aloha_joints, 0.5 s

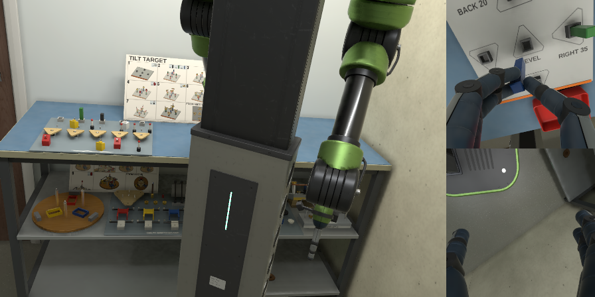R joints 0 -47 123 0 -104 0, 129 -221 758, 20 0 -98, 98 0 20, 126, tips 0 -75 146, 12 74 147, -12 74 147. L joints 3 31 84 42 -108 109, 637 183 982, -1 0 -100, 10 -100 0, 5, tips 0 12 144, 12 -9 146, -12 -12 147. Torso joints 653. Base. Camera -948 -213 1509, 86 28 -42, 36 -93 12
[0.059, 0.542, 1.474, 0.739, -1.888, 1.896, 0.04, 0.000, 0.012, 0.144, 0.012, -0.009, 0.146, -0.012, -0.012, 0.147, -0.004, -0.828, 2.145, 0.000, -1.808, 0.001, 1.00, 0.000, -0.075, 0.146, 0.012, 0.074, 0.147, -0.012, 0.074, 0.147, 0.653, 0.000, 0.000, 0.000]

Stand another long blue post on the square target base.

[0.037, 0.548, 1.449, 0.734, -1.863, 1.889, 0.00, 0.000, 0.005, 0.142, 0.012, -0.007, 0.145, -0.012, -0.001, 0.143, -0.002, -0.828, 2.145, -0.001, -1.808, -0.002, 1.00, 0.000, -0.075, 0.146, 0.012, 0.074, 0.147, -0.012, 0.074, 0.147, 0.653, 0.000, 0.000, 0.000]
